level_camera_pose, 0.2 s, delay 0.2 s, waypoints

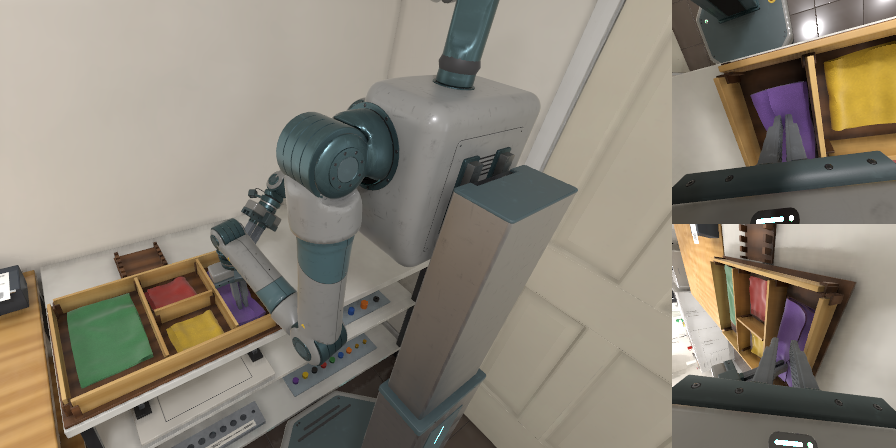R -213 761 902, -40 69 -61, 57 71 42, 21. L -177 828 764, 10 99 7, -83 12 -54, 7. Base. Camera 855, 7 56 83, 99 -12 0
R447690476460569439557571542021 L456707441510599507417512446007 B500500500

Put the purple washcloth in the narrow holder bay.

R447690476459569440556571543021 L455707441510599506417512446004
